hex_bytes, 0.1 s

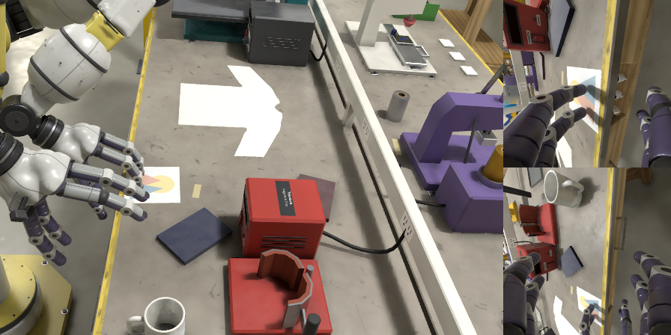R -243 841 751, 64 77 5, -76 64 -6, 202, tips 29 -117 235, 29 117 235, -29 117 235, -29 -117 235. L -218 946 1025, 78 61 9, -61 79 -7, 129, tips 29 141 225, 29 -13 235, -29 -13 235, -29 130 229. Camera 1842, 8 64 76, 99 -12 0

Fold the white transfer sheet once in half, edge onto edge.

8018008008008008000008008008008008008008008008008008008008018178298008008005DF800800800800800800800800800800800800
